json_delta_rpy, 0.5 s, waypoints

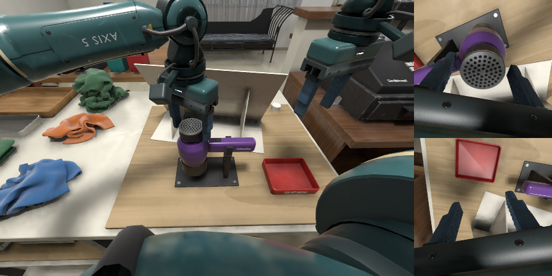R 288 -346 263, 0 0 -100, -1 100 0, 64. L 385 -106 202, 0 0 -100, 83 56 0, 75. Base. Camera 105 -31 452, 66 -27 -70, -38 -93 0

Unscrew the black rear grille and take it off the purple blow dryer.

{"right": {"position": {"x": -0.1, "y": -0.1, "z": -0.2}}, "left": {"position": {"x": -0.2, "y": -0.1, "z": -0.1}, "grip": 0.33}}
